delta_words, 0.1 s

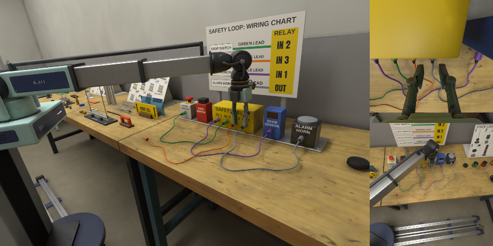R 186 304 738, 0 100 0, 75 0 -66, 32. Base. Camera 381, -4 37 93, 99 10 0

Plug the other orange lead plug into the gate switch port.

R left 55 up 18 near 4 ccw 11 B500500500
